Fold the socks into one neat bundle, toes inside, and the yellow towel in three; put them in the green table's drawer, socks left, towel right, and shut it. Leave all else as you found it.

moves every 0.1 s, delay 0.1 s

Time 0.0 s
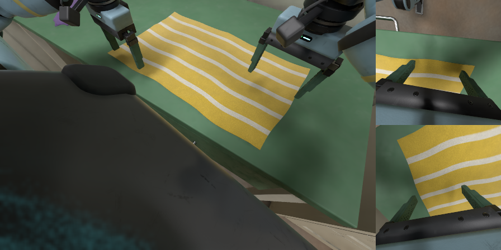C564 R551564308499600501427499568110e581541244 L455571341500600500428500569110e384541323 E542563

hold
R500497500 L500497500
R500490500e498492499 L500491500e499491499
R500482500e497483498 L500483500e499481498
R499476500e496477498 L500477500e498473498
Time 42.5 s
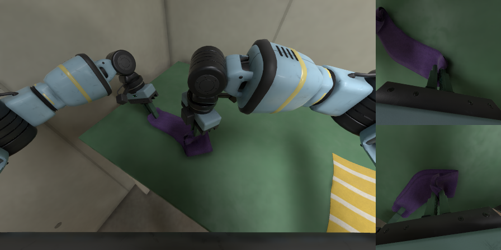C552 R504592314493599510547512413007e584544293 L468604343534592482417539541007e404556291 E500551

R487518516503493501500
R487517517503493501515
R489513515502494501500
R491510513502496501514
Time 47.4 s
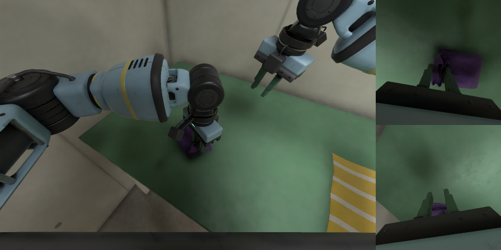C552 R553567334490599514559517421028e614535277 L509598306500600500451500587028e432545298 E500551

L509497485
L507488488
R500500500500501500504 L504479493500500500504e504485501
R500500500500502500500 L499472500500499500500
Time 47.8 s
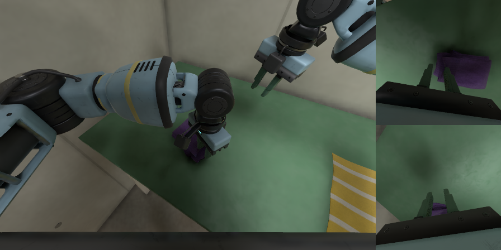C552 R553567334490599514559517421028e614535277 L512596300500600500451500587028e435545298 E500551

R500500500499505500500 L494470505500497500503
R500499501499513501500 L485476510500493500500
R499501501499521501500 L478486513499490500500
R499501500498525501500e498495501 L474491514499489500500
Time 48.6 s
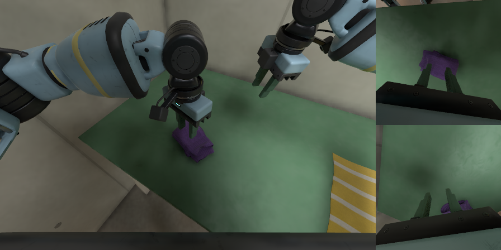C552 R553566334494599514512514402037e613534278 L498580308501600500432501573034e422536297 E500551

R500500500498528501500 L472493515500487501503
R500500500498528501500 L473493515500487500500e478493493
R500500500497527501504 L473493516500487500500e480493493
R500499500498527501500 L472493516500488500500
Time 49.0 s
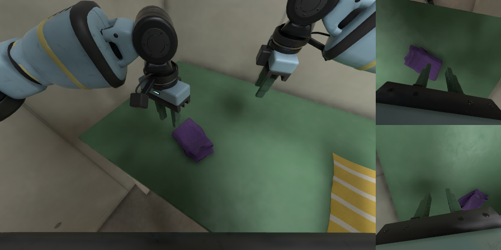C552 R553567334498599512470511405037e611533279 L485577315501600500419501558037e411534294 E500551

R500500500498528501500 L472493516500487500503
R500500500498527501500 L472493515500487501500
R500500500498527501500e497495502 L472493515500488501500
R500500500498528501500 L473493516500487500500
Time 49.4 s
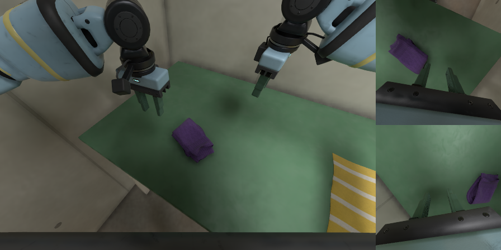C552 R553567334501600508434506426041e609533281 L473573322500600500409500541040e403533291 E500551

R500500500497528501505 L472492516500487500503
R500499500497527501500 L472492515500487500500e488493493
R500500500498527501500 L472493515500487500500
R500500500498527501500 L473493515501488500500
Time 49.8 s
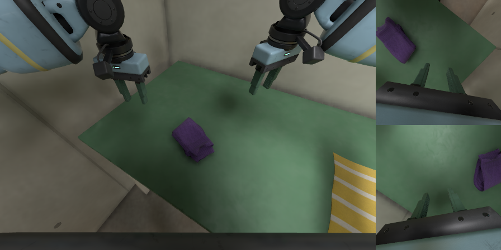C552 R553566334501600503409502460046e607531281 L461570329501600500402501522043e397532288 E500551

R500501499498526501500 L474494515500488501500
R500500500499520500500 L480495512500490501500
R500500500499513500503 L486497507500494500504
R500500500499507500500 L493498503500497500500
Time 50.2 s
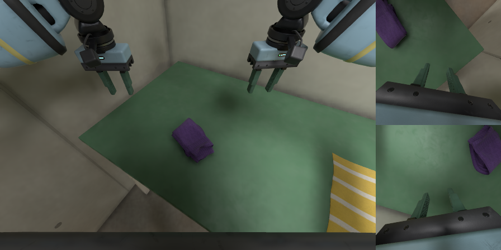C552 R553567334501600500400501496046e607532282 L450567335500600500400500504043e393531286 E500551

R500500500500502500495 L498499501500499500497
hold
hold
hold
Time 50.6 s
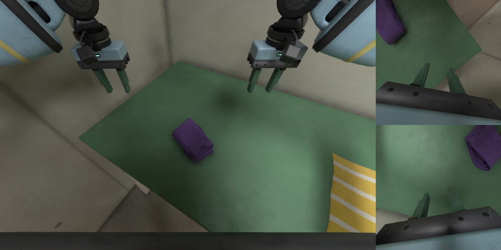C552 R553567334501600500400501502044e606532282 L448567336501600500400501502044e393531286 E500551

hold
B500499497
B500497490
B499493481
B498490470
B497486460
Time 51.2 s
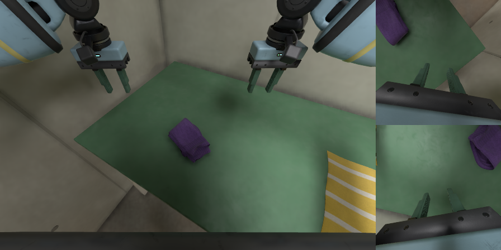C552 R553567334501600500400501502044e607532282 L448567336501600500400501502044e393531286 E500551

B496483451
B495481444
B494479436
B494477431
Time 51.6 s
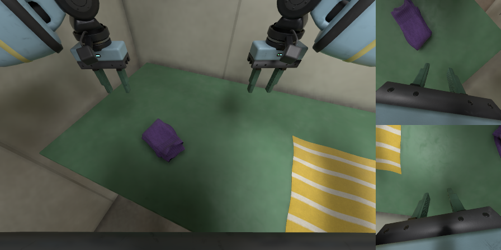C552 R553567334501600500400501502044e607532282 L448567336501600500400501502044e393531285 E500551

B494475427
B494474423
B494474422
B493474422
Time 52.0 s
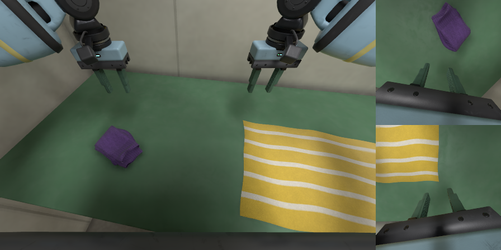C552 R553567334501600500400501502044e607532282 L448567336501600500400501502044e393531285 E500551

B493474423
B493474425
B494476430
B495478435
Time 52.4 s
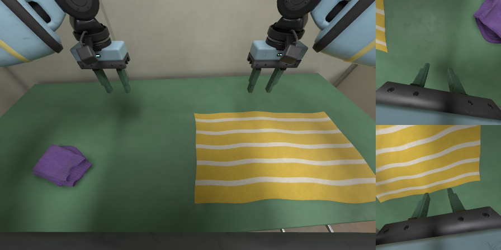C552 R553567334500600500400500502044e606532282 L448567336501600500400501502044e392531286 E500551

B495480440
B496483448
B497486458
B498489467
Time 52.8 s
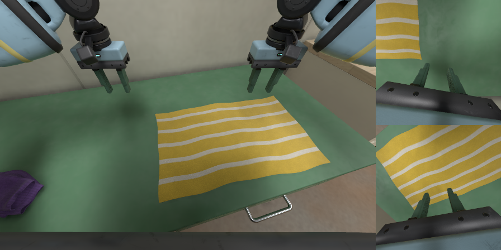C552 R553567334500600500400500502044e606532282 L448567336500600500400500502044e392531286 E500551

B498492476
B499495486
hold
hold
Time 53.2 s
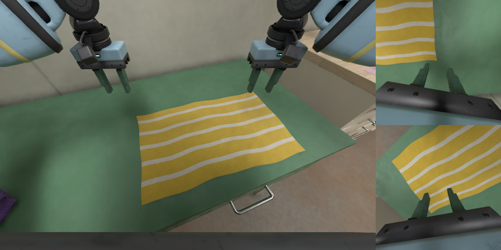C552 R553567334500600500400500502044e606532282 L448567336500600500400500502044e392531286 E500551

hold
hold
hold
hold
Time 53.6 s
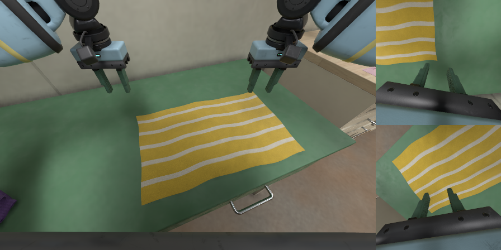C552 R553567334501600500400501502044e607532282 L448567336501600500400501502044e393531286 E500551

hold
R493502495500499500500e500495500 L500502500500499500500
R485505489500498500500e499493500 L501504501500498500500
R476507481500497500500e496496503 L501508501500497500500
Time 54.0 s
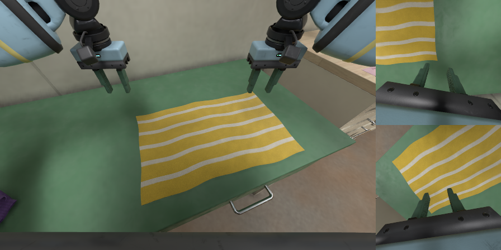C552 R552567334500600500400500501044e606531282 L448567336501600500400501501044e392531286 E500551

R468510475500496500500e492500505 L502510501500496499500
R464512472500496499500e489501507 L502511501500496499500
R463511472500496499500 L502510501500496500500
R464510472500496500500 L502511501500496500500
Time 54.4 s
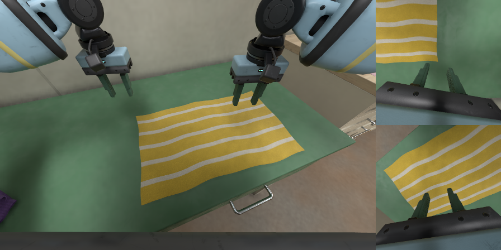C552 R539571324501600500400501496044e603530284 L449571337502600500400502496044e392533286 E500551

R463511471500496500500 L502512501500496500500
R463512472500496500500 L502511502500496499500
R463512472500495500500 L502511502500496499500
R463511472500495500500 L502511501500496500500
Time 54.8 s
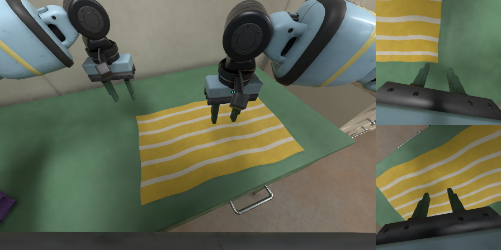C552 R522576311502600501401502490044e595532288 L450576337502600500401502490044e393536286 E500551

R464511472500496500500e471499509 L502511501500495500500
R464511472500496500500 L502511501501495499500
R463511472500496500500 L502511502501496499500
R464512472499496500500 L502512501500496500500
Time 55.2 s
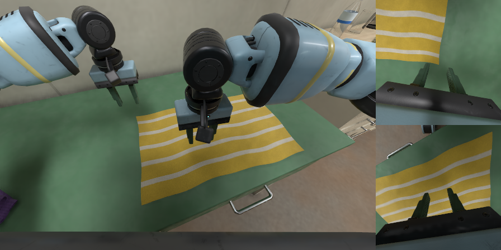C552 R506582299503600501401503483044e581533293 L451582338503600501402503483044e393538287 E500551

R463512472500495500500 L502511502500496500500
R463511472500495500500 L502511502500496499500
R463511472500496500500 L502511501500496499500
R466513474500496500500 L502513501500496500500
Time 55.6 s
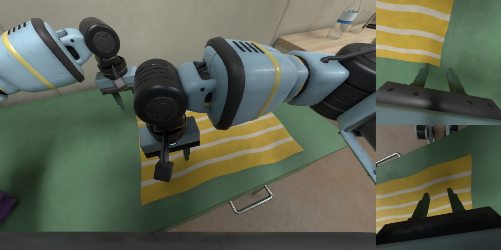C552 R489587287503600501403503476044e564535296 L452587339503600501403503477044e393541287 E500551

R469516476500497500500e463506497 L503515502500497500500
R474521480500498500500e471508497 L504520502500498500500
R480523485e478510497 L503523502e502508501
R487519490 L503519502
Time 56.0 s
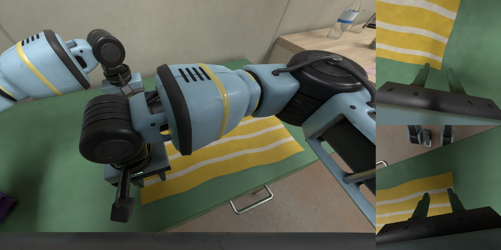C552 R475594276504600501404504472044e548538295 L453593339503600500404503472044e394544287 E500551

R492513494 L502514502
R496507497 L501508501
R499502499
hold
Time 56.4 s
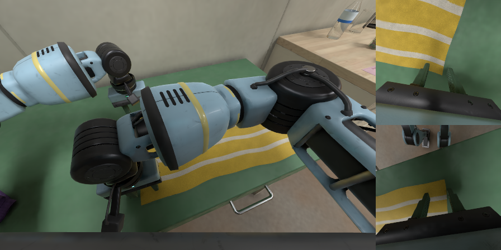C552 R471600273504600501404504472044e543541294 L454600340503600501404503472044e395546288 E500551

hold
R499508500 L500507498
R497515499 L501514496
R497514499 L501515496
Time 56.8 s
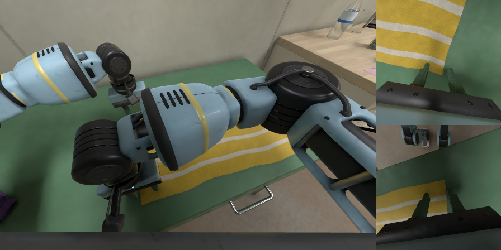C552 R471601273504600501404504472044e543542294 L454601340503600501404503472044e395547288 E500551

R498509500 L500510498
R500505500 L500505499
hold
hold
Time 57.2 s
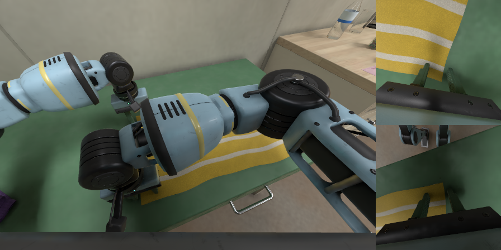C552 R470606273503600501404504472044e542544294 L454605339503600501404503472044e395549287 E500551

hold
R500502500 L500502500
R502502500500500500489 L502502501500500499489
R504502501 L504502501
R506502502500500499487 L506503502500500500481
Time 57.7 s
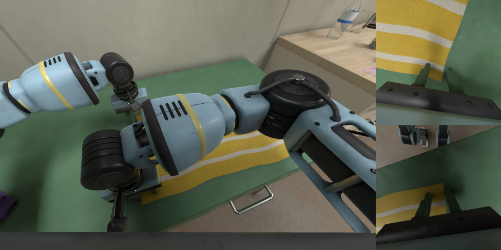C552 R470606273503600501404503472033e543544294 L454605339503600501404503472034e395549287 E500551

R507502503 L509502502
R507502503500500500490 L507502502500500500490
R507502503 L506503503
R506503502500500500494 L505503502500500500494
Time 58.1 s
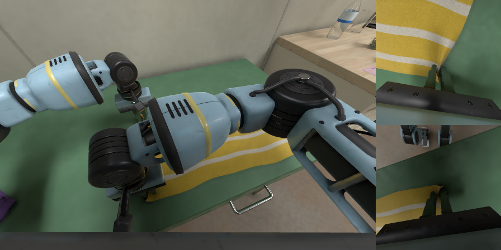C552 R473606274503600501404503472012e545544294 L457605340503600501404503472011e397549288 E500551

R506503502500500499494 L506503502500500500494
R505503503 L504503502
R503503503500500500500 L502504502
hold
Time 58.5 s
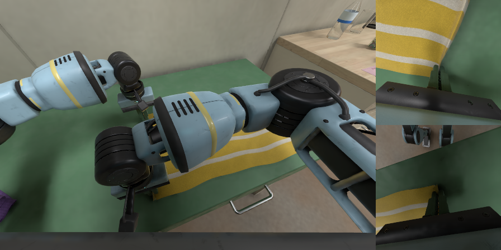C552 R475606274504600501404504472004e547544295 L459605341503600502404503472003e399550289 E500551

hold
hold
R503496502 L503497502
R506489503 L506490503
R510479504 L511479504
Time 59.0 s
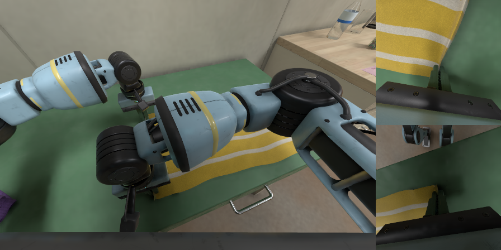C552 R475605274503600501404504472003e548544295 L459605341503600501404503472003e399549290 E500551

R514471504500500501500 L514471504
R517469505 L517469505499500501500
R518471506499500501500 L518471507499500502500
R514479505499500502500 L515479505499500502500
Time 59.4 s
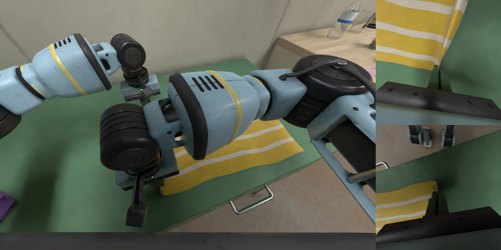C552 R481594276502600501404503472003e555538296 L465593343503600501404503472003e405545292 E500551

R509485503 L510485503e513488505
R504493501499500500500 L504493502500500501500
hold
L500501500
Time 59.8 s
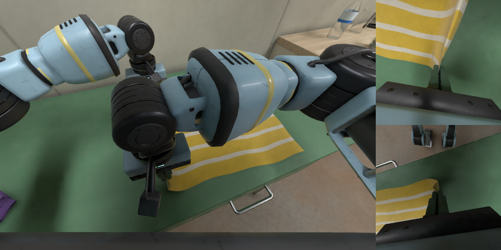C552 R486587278500600500404500472003e561535296 L470586344500600500404500471003e411540295 E500551

R500500500 L500500500
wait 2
B501497500
B503492500
B505485500
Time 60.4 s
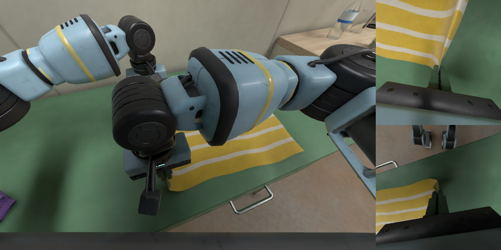C552 R486587278501600500404501472003e561535296 L470587344500600500404500472003e411540295 E500551

B506479500
B508475500
B509471500
B510468500
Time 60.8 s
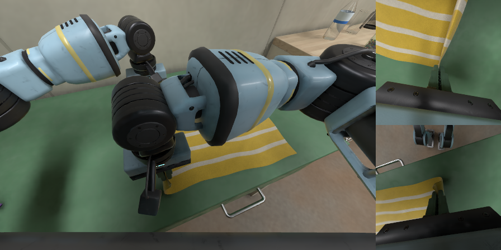C552 R486587278501600500404501472003e561535296 L470586344500600500404500472003e411540295 E500551

B510466500
B510466500
B511467500
B511468500
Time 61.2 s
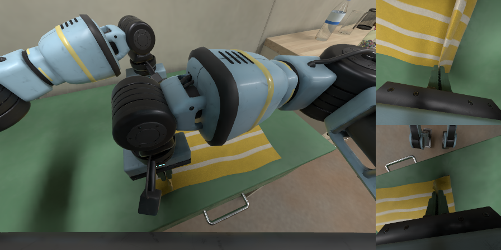C552 R486587278501600500404500472003e560535296 L470587344500600500404500472003e411540294 E500551

B509470500
B508472500
B507477500
B506483500
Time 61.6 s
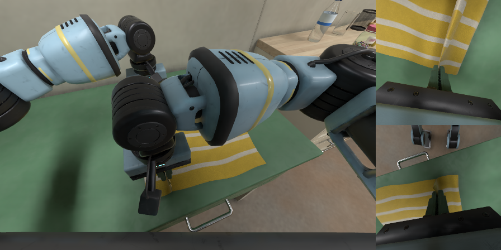C552 R486587278500600500404500472003e560535296 L470587344500600500404500472003e411540294 E500551

B504489500
B502494500
hold
hold
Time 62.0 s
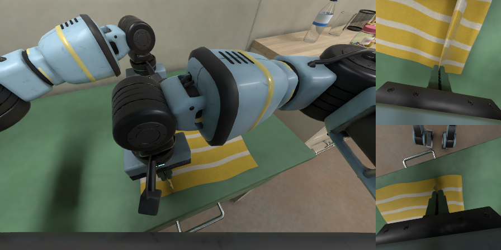C552 R486587278500600500404500472003e561535295 L470587344500600500404500472003e411540294 E500551

hold
hold
hold
hold
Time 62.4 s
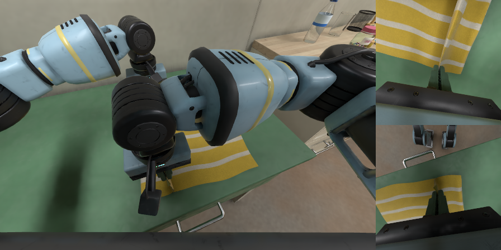C552 R486587278501600500404501472003e561535296 L470587344500600500404500472003e411540294 E500551

hold
R500501500 L500501500
R503505501 L503505501
R508511502 L508511502
R513519504 L513519504
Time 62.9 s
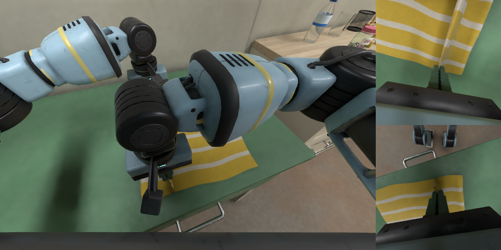C552 R487588278501600500404501472003e561536296 L471588344500600500404500472003e411540295 E500551

R517525505 L517524506
R517525505 L518524506
R516522504500500500508 L516521505500500500508
R514519503 L513518504
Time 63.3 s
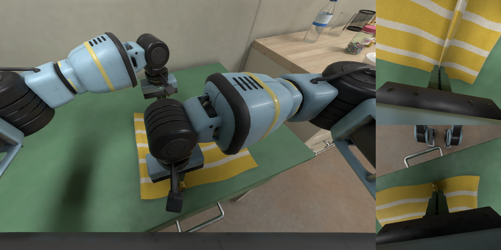C552 R493599280501600500404500472003e568542295 L478598346500600500404500471003e418545296 E500551

R513515504500500500522 L512515504501500500518
R511509504 L511509504
R510504503 L510504503500500500500
R512501503 L512501503
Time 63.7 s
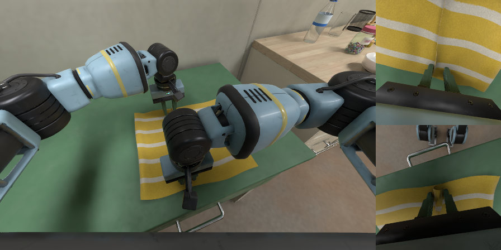C552 R499604281500600500404500472026e575546295 L483603348500600500404500472026e424549297 E500551

R515500505 L515500504
R519500506 L520500506
R521499506e522495495 L522500507e527496502
R520495506 L520496507
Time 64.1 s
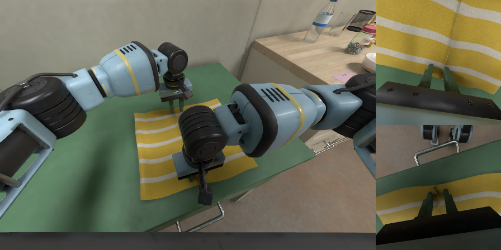C552 R506604284500600500404500472026e582546293 L491604350500600499404500471026e432549298 E500551

R516490505500500500504 L515489505
R509480503 L507479503
R504471504 L499470500501501500504
R507470511500502500500 L488470496500502500500
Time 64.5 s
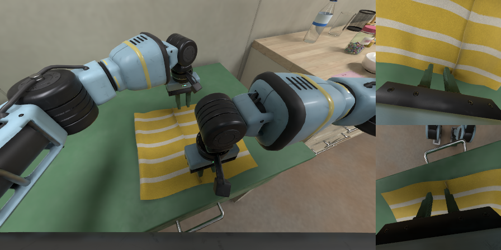C552 R512598285500600500404500472030e589542291 L496597352500600500404500472028e441545298 E500551

R516474520500504499503 L479474493500503500503
R524478529499506500500 L472478490500505500500
R528480534500506500503 L467481488500507500503e460489496
R530482535500506500500 L465483488499507500500
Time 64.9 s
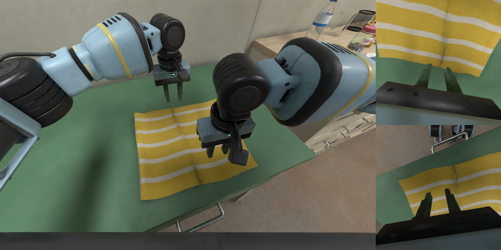C552 R521586296500600500402500478036e596536288 L486586348500600500402500478036e430540298 E500551

R530482536500507500503e519491489 L466482488499506500503
R531482537500507500500e516491490 L465482488499506500500
R531482536500507499503e514492491 L465482488500507500500
R531482536500507499500e510492493 L465482488500507500500
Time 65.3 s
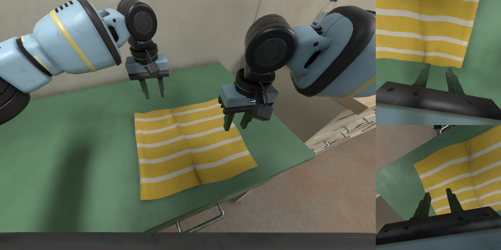C552 R534578311500600499401500488042e605533283 L470578343500600500401500488039e413536295 E500551

R529481536501506500500 L466482488499507500505
R530482536501506500500 L466483488499506500500
R529483534500506500500 L467483489500506501500
R522487527500505500500 L474486491500505501500
